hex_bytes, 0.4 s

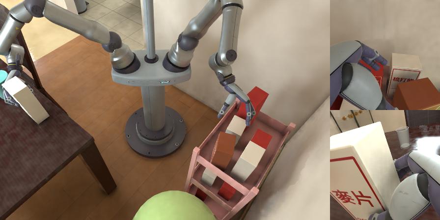R -688 863 706, 61 62 -50, -63 0 -77, 63, tips 17 10 137, 26 90 138, 5 90 138, -15 90 133. L 292 789 541, -19 77 -61, -95 0 30, 104, tips 17 9 137, 28 -112 138, 5 -112 138, -17 -112 134. Camera 1758, 0 80 60, 100 0 0

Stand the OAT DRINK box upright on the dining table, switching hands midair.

79A7F984C8008008008AA800800800800800800800800800800800800800800800800800800036800800800800800800800800800800800800
